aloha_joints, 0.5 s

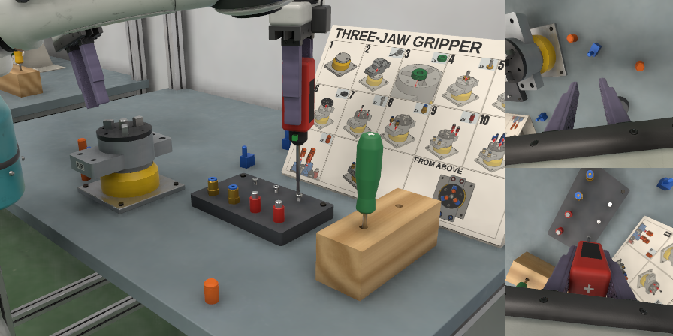R joints 99 29 -90 79 97 -96 102, 531 -157 171, 0 0 -100, 78 62 0, 42. L joints 79 88 -76 131 103 -76 56, 336 277 128, 9 -33 -94, -24 91 -34, 36. Torso joints 381. Base. Camera 53 -853 414, 46 81 -37, 86 -50 -3
[1.386, 1.542, -1.325, 2.284, 1.800, -1.325, 0.976, 0.28, 1.722, 0.508, -1.569, 1.387, 1.689, -1.672, 1.782, 0.33, 0.381, 0.000, 0.000, 0.000]

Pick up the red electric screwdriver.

[1.386, 1.542, -1.326, 2.283, 1.800, -1.325, 0.976, 0.28, 1.715, 0.508, -1.570, 1.386, 1.684, -1.667, 1.781, 0.25, 0.382, 0.000, 0.000, 0.000]
